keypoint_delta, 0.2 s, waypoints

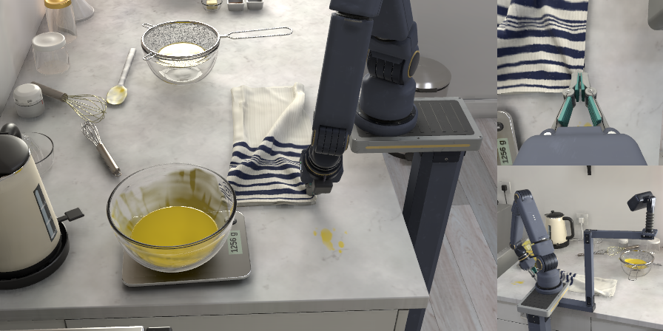R 130 849 1022, -2 86 50, 100 0 4, 2. Camera 879, 0 62 79, 100 0 0

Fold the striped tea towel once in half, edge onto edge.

R500501500504500499495500499
